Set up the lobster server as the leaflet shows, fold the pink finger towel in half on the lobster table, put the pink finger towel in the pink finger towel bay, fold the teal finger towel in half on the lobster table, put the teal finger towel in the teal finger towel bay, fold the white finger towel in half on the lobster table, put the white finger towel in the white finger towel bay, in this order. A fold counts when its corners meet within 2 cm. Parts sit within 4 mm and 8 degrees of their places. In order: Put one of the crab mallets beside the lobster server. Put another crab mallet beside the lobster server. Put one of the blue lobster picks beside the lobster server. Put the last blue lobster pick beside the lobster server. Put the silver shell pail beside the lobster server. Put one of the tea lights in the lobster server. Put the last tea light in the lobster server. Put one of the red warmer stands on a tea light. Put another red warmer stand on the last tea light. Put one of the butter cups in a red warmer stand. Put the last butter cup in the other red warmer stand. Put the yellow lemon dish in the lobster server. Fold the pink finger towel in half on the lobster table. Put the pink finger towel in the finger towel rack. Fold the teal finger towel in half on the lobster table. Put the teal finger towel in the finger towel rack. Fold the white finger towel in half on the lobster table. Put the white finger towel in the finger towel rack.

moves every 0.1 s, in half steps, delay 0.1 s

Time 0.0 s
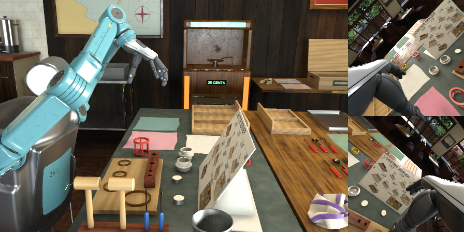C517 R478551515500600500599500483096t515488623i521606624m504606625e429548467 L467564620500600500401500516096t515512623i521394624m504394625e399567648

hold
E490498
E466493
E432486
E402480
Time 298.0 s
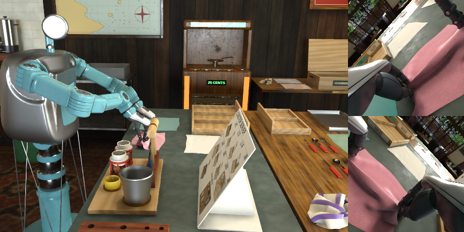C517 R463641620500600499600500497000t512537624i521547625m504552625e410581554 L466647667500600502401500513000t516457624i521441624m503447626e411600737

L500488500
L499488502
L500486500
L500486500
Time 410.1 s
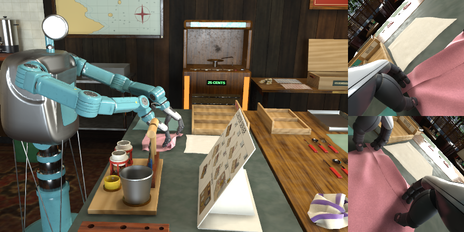C517 R482648620491600501600509500035t515521624i521572625m504572625e414584565 L500648664493600501401493510036t515479624i521428625m504428625e422591712

R497506501 Li500500501m500499501
R500508500
hold
Rm500501501
R498506499 Li501499500
hold
Rm501501501
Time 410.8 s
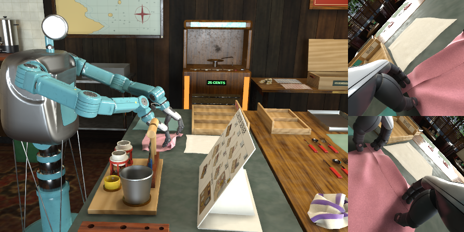C517 R482648620492600501600508499035t515521624i521572625m504572625e414584565 L500648664493600501401493510036t515479624i521428625m504428625e422591712

hold
R496506499 L494508500
R494506498499500504500i500500501 L490508499501500504500m500498501
R490506497500500506500 L482506499500500506500
R485508495 L476506497500500506500
R481508494500500506500i500498500 L471508497500500506500
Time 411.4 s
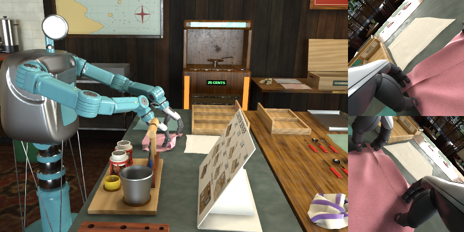C517 R481647620490600501600510500037t515521624i521574626m505573626e414584564 L498648664492600501401492510038t515479624i522426626m504426626e422592714

R479506494m499500499 L467506498500500506500m501501500
R479506494498500506500i500496499 L465506498500500506500m501502500
R479506494498500506500 L467506498500500506500
R479506494500500506500i500496499m500499500 L468506496i499501500
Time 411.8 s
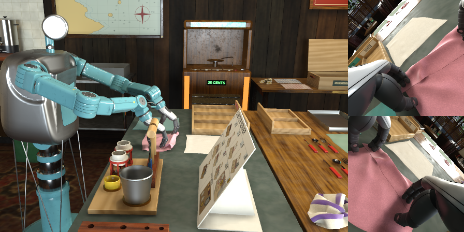C517 R477647619488599501599512500036t515521624i521573626m504573625e413584562 L491647663490599501401490510038t515479624i522427626m505426626e420594718

R480504492 L467506498501500504500i499502500m500502499
R479504494 L465504498
R479506494 L465504498m499502500
R479506494 L467504498m499501500
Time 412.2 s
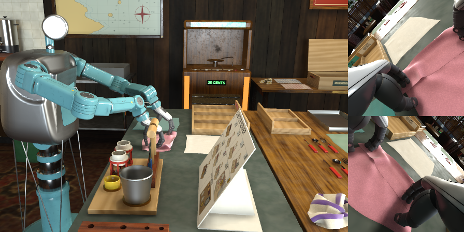C517 R473647618487599501599513500035t515521624i521571625m504572625e411584559 L485647662488599501401488510037t515479624i521427626m505428625e419596721

R479504494i499500500 L468504496m500499500
R481506494i500501500 L470504497m500499500
R481506492 L471504497
R483506493 L473504498
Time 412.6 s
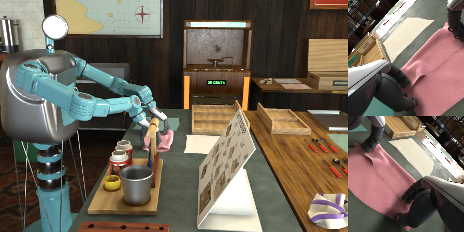C517 R470647617487599501599513500035t515521624i521572625m504572625e410585556 L478647662488599501401488510037t515479624i521427626m504428625e417598724

R483506495 L475504499
R485506495 L480506498
R489506496 L485506500i501502499
hold
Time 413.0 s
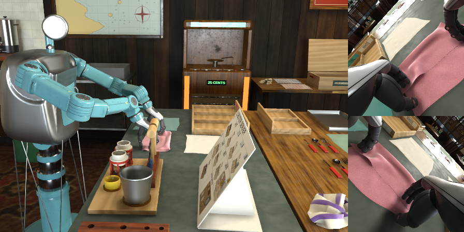C517 R467647616487599501599513500036t515521624i521573625m504572625e409585555 L474647661488599501401488510037t515479624i521427626m504428625e416599726

Rm500500501 L496504501
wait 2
Li500500501m500500501
Li500499501
L498506499
R497506497i499499501 L496508501
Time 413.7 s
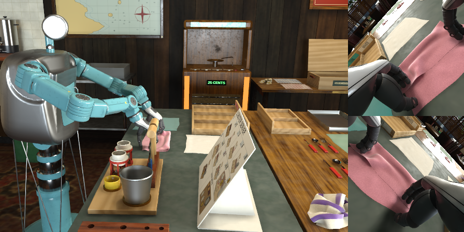C517 R467647616487599501599513500036t515521624i521572625m504572626e409585555 L473647661488599502401488510036t515479624i522429625m504428625e416599726

R493506496 L492506500
R489508496 L485506500i499499500
R485508493m500499500 L479506502
R481508492m500499499 L472506502
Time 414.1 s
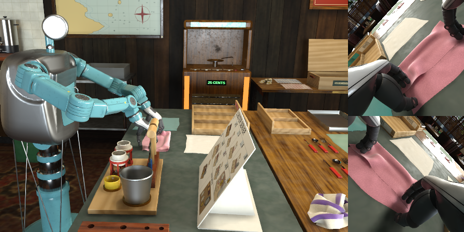C517 R466647616487599501599513500036t515521624i521573626m504573626e408585553 L472647661488599501401488510037t515479624i521427626m504427626e415600727

R480506492i500498499 L470506501
R477506493 L468506501m500501500
R477506493 L468504501
R480504492 L468504501i501501500
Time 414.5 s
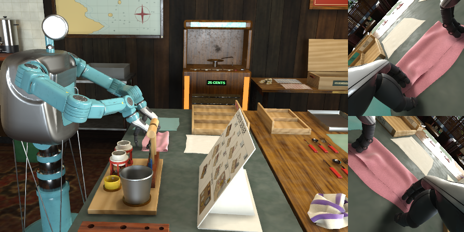C517 R462647615487599501599513500035t515521624i521572625m504572625e406585551 L466647662488599501401488510037t515479624i521427626m504427626e414601729

R481504492 L472504502
R483506495i501499500 L477504501
R487506496 L481504500
R489506496i501499500m500500501 L485504500m500500499
